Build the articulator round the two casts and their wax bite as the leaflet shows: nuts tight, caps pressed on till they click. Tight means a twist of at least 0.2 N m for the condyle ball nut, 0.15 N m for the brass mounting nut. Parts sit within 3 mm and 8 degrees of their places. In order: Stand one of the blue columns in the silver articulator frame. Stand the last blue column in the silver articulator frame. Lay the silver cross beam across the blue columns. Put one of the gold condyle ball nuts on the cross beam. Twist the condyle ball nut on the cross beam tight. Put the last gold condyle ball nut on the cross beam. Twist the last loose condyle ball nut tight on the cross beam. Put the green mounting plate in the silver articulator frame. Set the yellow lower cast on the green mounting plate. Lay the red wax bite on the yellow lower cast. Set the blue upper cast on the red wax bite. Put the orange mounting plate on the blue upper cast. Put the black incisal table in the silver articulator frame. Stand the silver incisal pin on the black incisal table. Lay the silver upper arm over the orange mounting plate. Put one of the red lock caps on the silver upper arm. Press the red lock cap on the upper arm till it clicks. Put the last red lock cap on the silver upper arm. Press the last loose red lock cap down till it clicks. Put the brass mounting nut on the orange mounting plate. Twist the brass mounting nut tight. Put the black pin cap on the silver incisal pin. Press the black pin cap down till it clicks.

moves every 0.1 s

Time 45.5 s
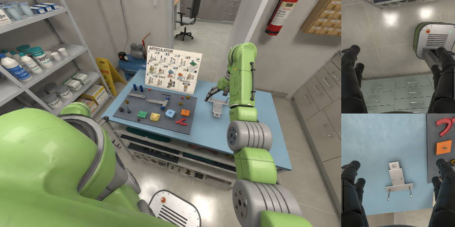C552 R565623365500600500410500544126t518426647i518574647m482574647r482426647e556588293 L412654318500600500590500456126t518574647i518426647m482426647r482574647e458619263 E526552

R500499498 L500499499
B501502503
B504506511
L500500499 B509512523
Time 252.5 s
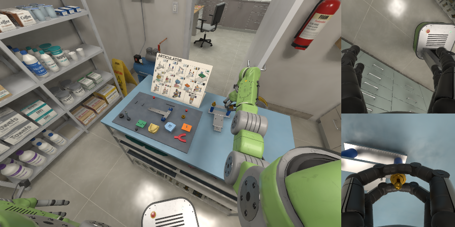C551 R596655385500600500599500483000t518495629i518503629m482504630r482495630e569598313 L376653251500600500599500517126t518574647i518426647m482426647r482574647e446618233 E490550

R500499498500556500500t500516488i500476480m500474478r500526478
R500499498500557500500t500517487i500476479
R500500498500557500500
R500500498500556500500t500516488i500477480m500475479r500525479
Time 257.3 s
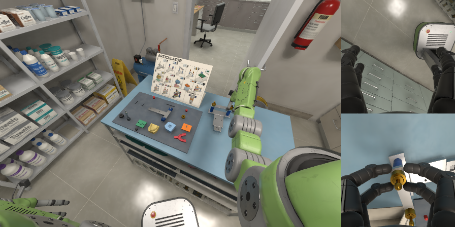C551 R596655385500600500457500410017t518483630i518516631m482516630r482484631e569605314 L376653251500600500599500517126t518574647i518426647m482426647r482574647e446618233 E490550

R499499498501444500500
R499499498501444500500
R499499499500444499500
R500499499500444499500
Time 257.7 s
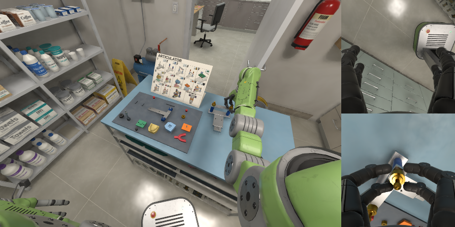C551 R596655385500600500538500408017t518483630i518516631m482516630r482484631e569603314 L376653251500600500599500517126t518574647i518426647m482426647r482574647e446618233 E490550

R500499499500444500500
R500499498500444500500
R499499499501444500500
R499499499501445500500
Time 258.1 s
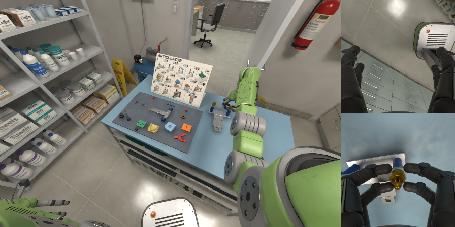C551 R596655385500600500594500467017t518483630i518516631m482516630r482484631e568599313 L376653251500600500599500517126t518574647i518426647m482426647r482574647e446618233 E490550

R500498499500454500500e500488500 Le500501500
R500499498500466500500t500503500i500497500m500498500r500503500
R499499499500481500500t500505500i500495500m500495500r500505500
Ri500495500
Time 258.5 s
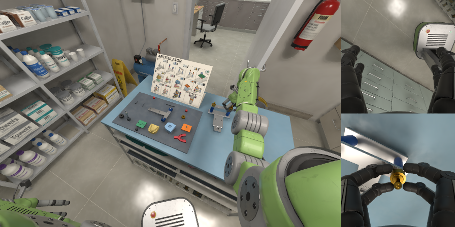C551 R596656385500600500598500519013t518486630i518514631m482515630r482486631e568597313 L376654251500600500599500517126t518574647i518426647m482426647r482574647e446619233 E490550

Rt500504500i500495500m500495500r500505500
Rt500503500i500495500m500495500r500505500
Rt500503500i500495500m500495500r500505500
Rt500503500i500495500m500495500r500505500
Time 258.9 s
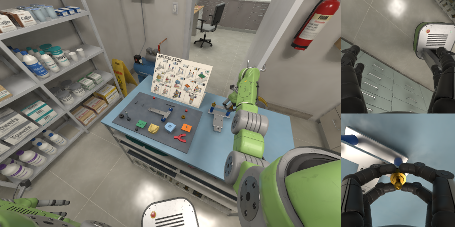C551 R596656385500600500598500519003t518490631i518509631m482509630r482492631e568597313 L376654251500600500599500517126t518574647i518426647m482426647r482574647e446619233 E490550

Rt500499500i500499500m500495500r500504500
Rt500504497i500492495m500493496r500508495
Rt500509493i500485489m500486490r500514489
Rt500512491i500481485m500482485r500519485
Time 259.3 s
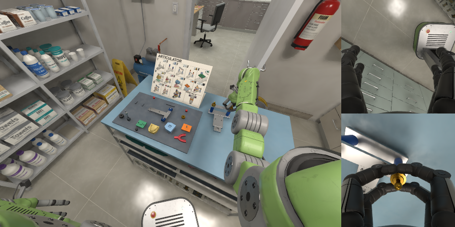C551 R596656385500600500598500519000t518493629i518504629m482506630r482494630e568597313 L376654251500600500599500517126t518574647i518426647m482426647r482574647e445619233 E490550

Rt500513492i500481486m500480485r500521485
R500498498t501511493i500482487m500482487r500519486
Ri500482488m500482488r500519487
Rt500512492i500481486m500481486r500520486
R500498498500502500500t500515490i500477482m500477483r500523482
R500498498500513500500t500516488i500475479m500475480r500526479
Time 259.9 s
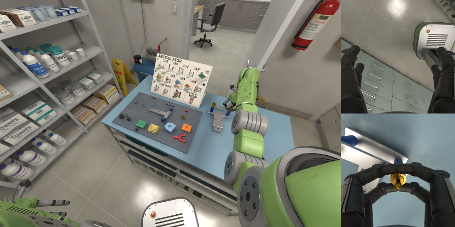C551 R596656385500600500599500516000t519494629i518504629m482505629r482495629e568597313 L376654251500600500599500517126t518574647i518426647m482426647r482574647e446619233 E490550

R500499498501526500500t500516488
R500499498501541500500i500476480
R500499498500551500500
R500499498500555500500t500516488
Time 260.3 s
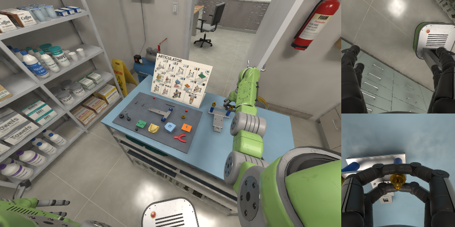C551 R596656385500600500589500454000t519494629i518504629m482505629r482495630e569600313 L376654251500600500599500517126t518574647i518426647m482426647r482574647e446619233 E490550

R500499498500556500500
R499499498500556500500
R499499498500556500500
R499499499500557500500i500476480
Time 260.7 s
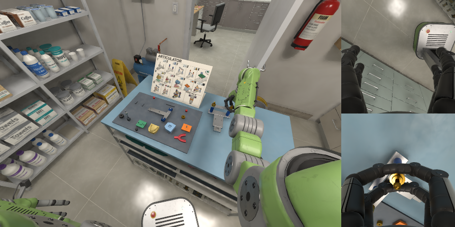C551 R596656385500600500524500403000t519494629i518503629m482505630r482496630e569603313 L376654251500600500599500517126t518574647i518426647m482426647r482574647e446619233 E490550

R500499499500557500500t500517487i500476479m500474478r500526478
R500499499500556500500i500475479
R500499499500556500500
R500500499500556500500m500473477r500526477
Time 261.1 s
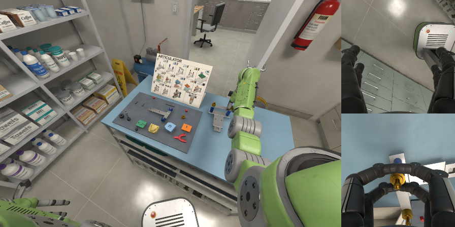C551 R596656385500600500443500418000t519495630i518503630m482505631r482496631e569606314 L376654251500600500599500517126t518574647i518426647m482426647r482574647e446619233 E490550

R500500499500556500500
R500499498500556501500
R500499498500556501500
R501500498500556500500
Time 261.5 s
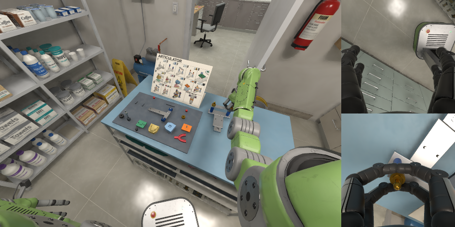C551 R596656385500600500401500487000t519494630i518504630m482505631r482496631e569609314 L376654251500600500599500517126t518574647i518426647m482426647r482574647e446619233 E490550

R501500498500556500500
R500500498500556500500
R500499498500556500500
R500500498500556501500
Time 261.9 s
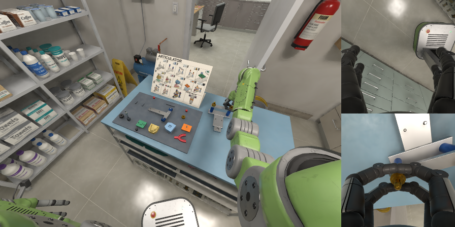C551 R596656385500600501424500565000t519494630i518504630m482505631r482496631e569611314 L376654251500600500599500517126t518574647i518426647m482426647r482574647e446619233 E490550

R500500498500556501500
R500499498500556500500
R500499498500556500500
R500499498500556500500
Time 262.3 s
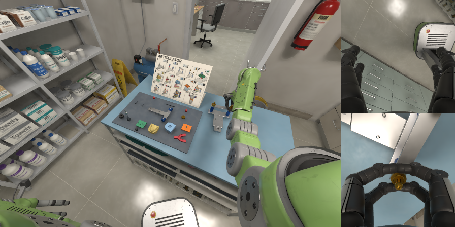C551 R596656385500600500498500600000t519494630i518503630m482505631r482496631e569612315 L376654251500600500599500517126t518574647i518426647m482426647r482574647e446619233 E490550

R500499498500557500500
R500499499500557500500
R500499499500554501500
R500499499500545500500
